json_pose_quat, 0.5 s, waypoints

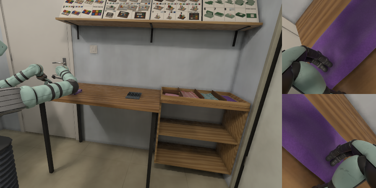R 736 -99 830, -9 0 -100, 100 0 -9, 52, tips 13 7 105, 18 72 105, 3 71 106. L 730 96 828, -9 0 -100, -100 -1 9, 52, tips 13 -7 104, 18 -71 106, 3 -72 105. Base. Camera -296 -846 1158, 95 13 -27, 15 -99 6
{"right": {"position": [0.736, -0.099, 0.830], "rotation": [0.029, -0.707, -0.706, 0.031], "gripper": 0.052, "thumb": [0.013, 0.007, 0.105], "index": [0.018, 0.072, 0.105], "middle": [0.003, 0.071, 0.106]}, "left": {"position": [0.730, 0.096, 0.828], "rotation": [0.029, 0.708, -0.705, -0.033], "gripper": 0.052, "thumb": [0.013, -0.007, 0.104], "index": [0.018, -0.071, 0.106], "middle": [0.003, -0.072, 0.105]}, "base": [0.000, 0.000, 0.000]}

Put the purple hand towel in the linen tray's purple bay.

{"right": {"position": [0.736, -0.099, 0.827], "middle": [0.003, 0.072, 0.105]}, "left": {"position": [0.730, 0.097, 0.825], "index": [0.018, -0.072, 0.106], "middle": [0.003, -0.071, 0.105]}}
